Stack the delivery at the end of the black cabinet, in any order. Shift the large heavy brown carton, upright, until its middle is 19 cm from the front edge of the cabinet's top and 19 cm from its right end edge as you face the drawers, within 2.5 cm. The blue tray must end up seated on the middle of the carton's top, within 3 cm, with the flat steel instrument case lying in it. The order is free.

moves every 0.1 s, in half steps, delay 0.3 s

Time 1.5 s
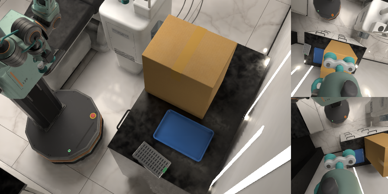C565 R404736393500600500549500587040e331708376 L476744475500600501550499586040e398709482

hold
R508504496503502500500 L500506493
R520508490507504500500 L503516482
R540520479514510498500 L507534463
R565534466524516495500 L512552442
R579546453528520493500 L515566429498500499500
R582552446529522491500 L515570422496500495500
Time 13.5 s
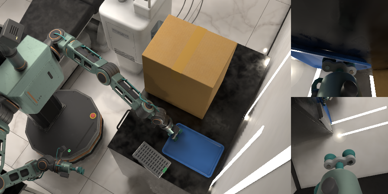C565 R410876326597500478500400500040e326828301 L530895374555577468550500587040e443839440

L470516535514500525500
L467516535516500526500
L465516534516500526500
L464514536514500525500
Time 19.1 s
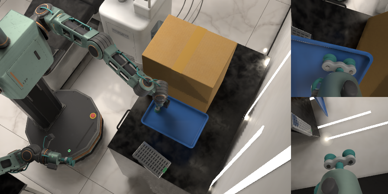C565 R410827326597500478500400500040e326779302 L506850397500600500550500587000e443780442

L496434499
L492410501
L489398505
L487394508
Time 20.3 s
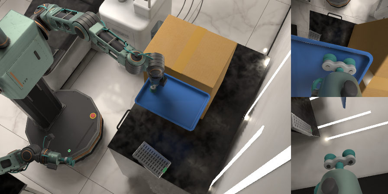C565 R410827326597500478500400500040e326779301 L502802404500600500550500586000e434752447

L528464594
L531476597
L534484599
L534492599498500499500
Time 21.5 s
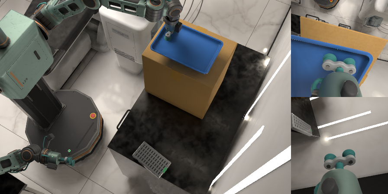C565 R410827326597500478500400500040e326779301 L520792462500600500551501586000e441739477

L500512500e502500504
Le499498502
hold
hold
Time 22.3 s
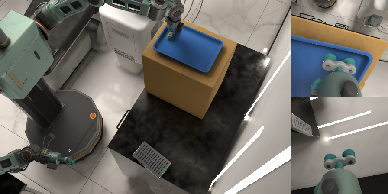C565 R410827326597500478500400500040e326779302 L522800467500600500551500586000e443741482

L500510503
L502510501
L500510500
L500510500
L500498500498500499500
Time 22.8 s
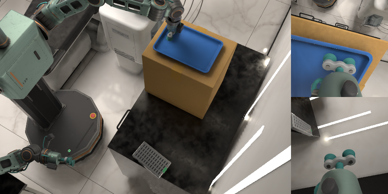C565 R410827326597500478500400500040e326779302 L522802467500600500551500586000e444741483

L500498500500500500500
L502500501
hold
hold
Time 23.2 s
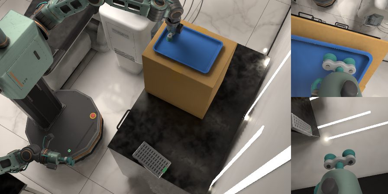C565 R410827326597500478500400500040e326779302 L522802467501600500551500586000e444741483

hold
L500500500499500502530
L500500500500500503500
hold
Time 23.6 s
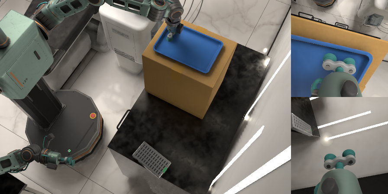C565 R410827326597500478500400500040e326779302 L522802467501600500551500586000e444741483

hold
hold
L501494498
L499478494
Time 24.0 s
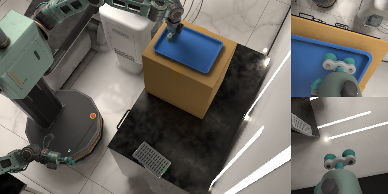C565 R410827326597500478500400500040e326779302 L522802467500600500551500586040e444742482

L491458479
L481438454
L470436429498502496500
L464450410495502494500
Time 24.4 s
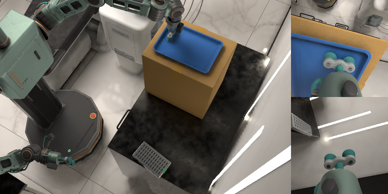C565 R410827326597500478500400500040e326779302 L522799466500600500551500586040e443741482

L461470400493502492500
L461490400494504491500
L461506400494504491500
L463520398493504490500
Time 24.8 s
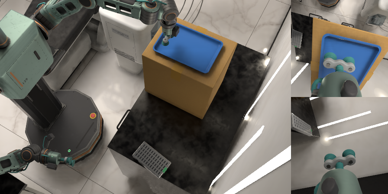C565 R410827326597500478500400500040e326779302 L516787450503600498551500586040e438736475

L464534400491504489500
L465546405491504489500
L469556410490504490500
L471562414490506490500
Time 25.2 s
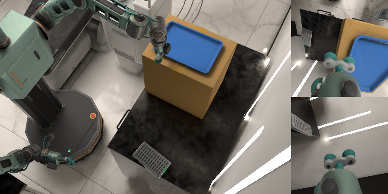C565 R410827326597500478500400500040e326779301 L507790428510599493554500584040e433733471

L473568418491506489500e518526486
L473574421491504489500e520530480
L475580425491504489500
L479582427491504489500
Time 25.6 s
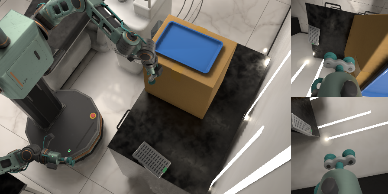C565 R410827326597500478500400500040e326779302 L500802409518597486557501582040e433735468

L479584430491506489500
L480586433491506489500
L480590436491504489500
L480590436491504489500
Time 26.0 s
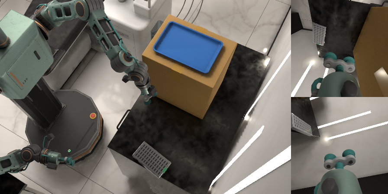C565 R410827326597500478500400500040e326779301 L495819392525595480559501580040e437742462

L482592437491504489500
L483592438493504490500
L484594441493504490500
L484594441493504490500
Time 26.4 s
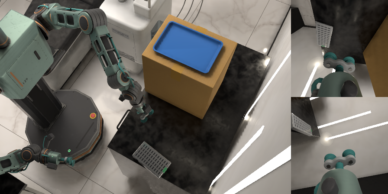C565 R410827326597500478500400500040e326779302 L491836380531591474562501579040e439752453

L484596444494504491500
L486596445496504492500
L487592451496502495500
L487582456
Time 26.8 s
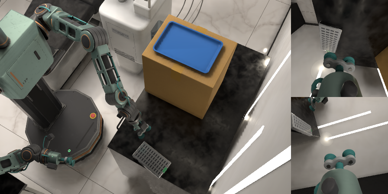C565 R410827326597500478500400500040e326779302 L486858365537587468564501577040e439767441

L492564470
L495542484500502497500
L499522494
hold
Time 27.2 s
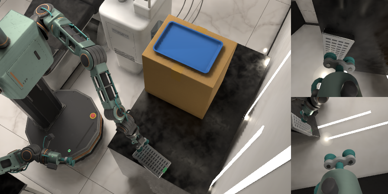C565 R410827326597500478500400500040e326779302 L483875356539586466565500576040e434786431

L500502500
hold
hold
L502502501
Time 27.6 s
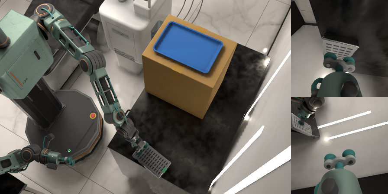C565 R410827326597500478500400500040e326779302 L483881353540585466565500576040e432793429

L502508501
L500512500
L500512500
L500510500
L500510500
L499512502
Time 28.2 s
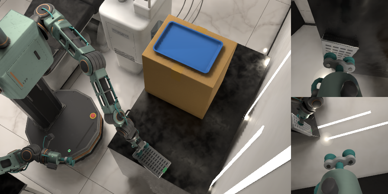C565 R410827326597500478500400500040e326779301 L483883353540585466565500576040e432794428

L499512502
L500510500
L500510500
L500512500
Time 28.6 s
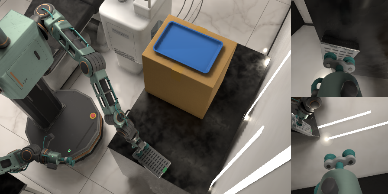C565 R410827326597500478500400500040e326779302 L483885353540585466565500576040e432796428

L500512500
L500512500
L499512502
L499496502
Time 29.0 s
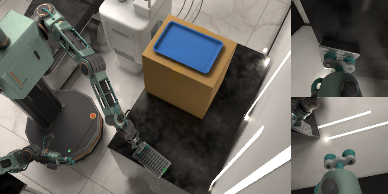C565 R410827326597500478500400500040e326779302 L483888353540585466565500576040e431799428

hold
hold
hold
L500502500
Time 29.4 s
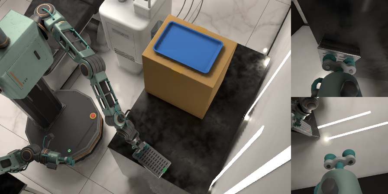C565 R410827326597500478500400500040e326779302 L483888353540585466565500576040e431799428

hold
L500506500
L500512500
L500518500
L499518502
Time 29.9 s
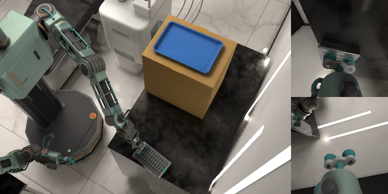C565 R410827326597500478500400500040e326779301 L483888353540585466565500576040e431799428

L496516505500500503500
L494516508504500505500
L488516516509500509500
L481516526514500515500
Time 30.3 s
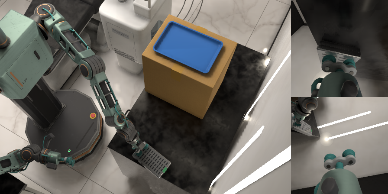C565 R410827326597500478500400500040e326779302 L483889353540585466565500576040e431801427

L476516532516498519500
L474516536516498522500
L474516536516500522500
L472516534519500521500
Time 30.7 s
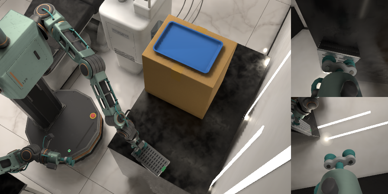C565 R410827326597500478500400500040e326779301 L481890355536588469565500576040e431800428

L471514536519500521500
L471514536517500520500
L472514534517500520500
L474512533517500520500
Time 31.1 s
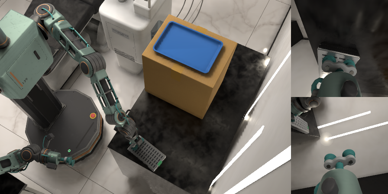C565 R410827326597500478500400500040e326779302 L476890362522596480565500576040e432797428

L477508528514500518500
L485506521511500513500
L491506513507500508460
hold
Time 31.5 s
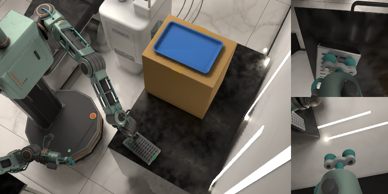C565 R410827326597500478500400500040e326779302 L470892370506600495565500576040e431797428

hold
hold
hold
hold
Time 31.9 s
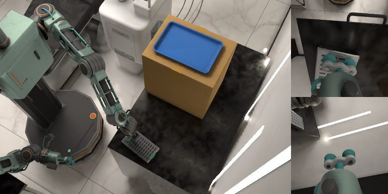C565 R410827326597500478500400500040e326779302 L468892372500600500565500576040e431797428

hold
hold
L501490506
L503472510
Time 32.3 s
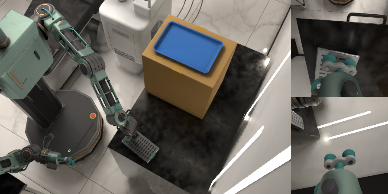C565 R410827326597500478500400500040e326779302 L468892373500600500565500576000e431797428

L512440514
L515414521
L518398526498498499500
L520396530500496500500
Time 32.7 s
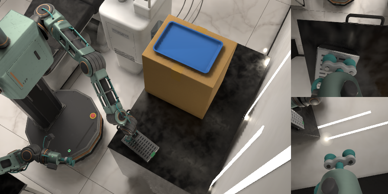C565 R410827326597500478500400500040e326779302 L468890374500600500565500576000e432794429

L522396531
L524396532500498500500
L525398533500496500500
L524398535
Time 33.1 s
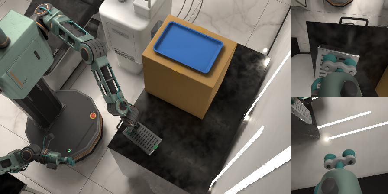C565 R410827326597500478500400500040e326779302 L472870379500600500564500577000e436776435

L526398536500496500500e499440539
L527398537500496500500
L528400540500496500500
L528402540500496500500
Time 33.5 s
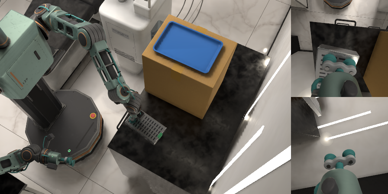C565 R410827326597500478500400500040e326779302 L477849386500600500563500578000e436760442

L528404543
L530404544498496499500
L531406545
L533408549500496500500
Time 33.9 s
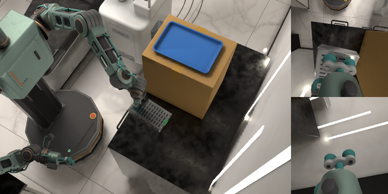C565 R410827326597500478500400500040e326779301 L483828394499600500561500579000e435749450

L535412553501496498500
L536416556501496498500
L538420560500496500500
L542426565500496500500
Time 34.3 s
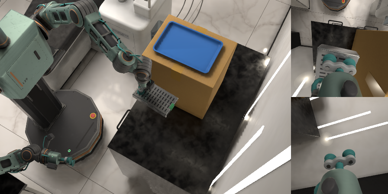C565 R410827326597500478500400500040e326779301 L489808404499600500559501581000e431740455

L545432570
L547440574501498498500
L551450579501496498500
L553460583
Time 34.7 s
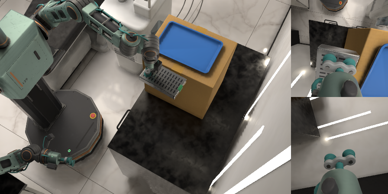C565 R410827326597500478500400500040e326779301 L498790417499600500557500582000e430736459

L555476587498498499500e532520528
L556490590498496499500
L554510589
L553526583
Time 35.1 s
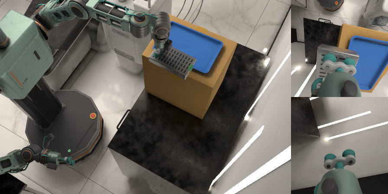C565 R410827326597500478500400500040e326779302 L509779433499600501555500583000e433737463

L542542568
L531548550
L517542527
L506528512
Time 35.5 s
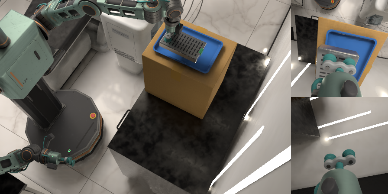C565 R410827326597500478500400500040e326779301 L519780450499600500554501584000e442743471

L500514503
hold
hold
hold
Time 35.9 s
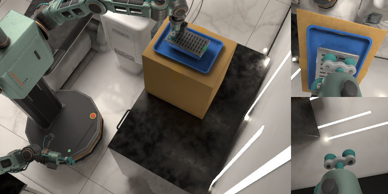C565 R410827326597500478500400500040e326779301 L525790460499600500553500585000e445745475

hold
L500498500
L500502500
L500506500
L500510500
L500510500
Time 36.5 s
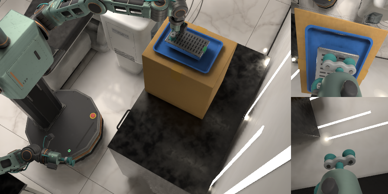C565 R410827326597500478500400500040e326779302 L525791460500600500553500584000e445745475

L500510500
L500510500
L500510503
L500508503
